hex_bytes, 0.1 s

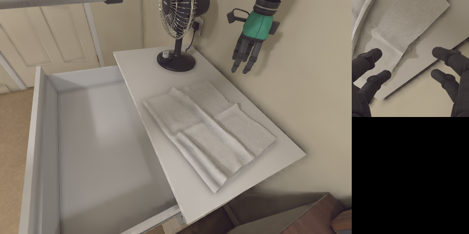R 251 254 491, 1 100 1, 26 -1 96, 69, tips 19 -47 147, 18 38 147, -18 39 147, -18 -38 147. Camera 602, 9 75 66, 99 -12 0

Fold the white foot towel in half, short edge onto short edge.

8598588017FC7FC9B7943800826800800800800800800800800800800
